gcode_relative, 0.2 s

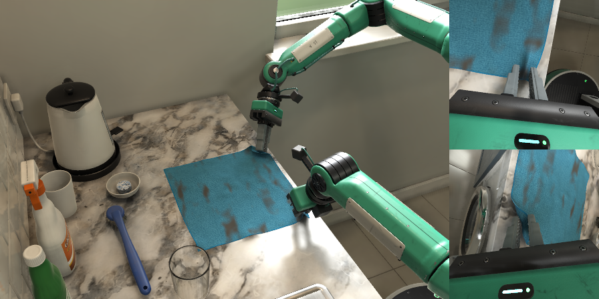R 522 -501 938, 41 59 -69, 67 31 67, 14. L 535 -253 937, 0 -42 -91, -100 0 0, 17. Camera 964 335 1697, -28 -72 -63, -93 37 0

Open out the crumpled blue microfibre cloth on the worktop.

T1 G91 G1 X5.4 Y1.7 Z4.3 A0.0 B0.0 C0.0 S32.1
T2 G91 G1 X-4.4 Y0.1 Z0.2 A0.0 B0.0 C0.0 S32.3
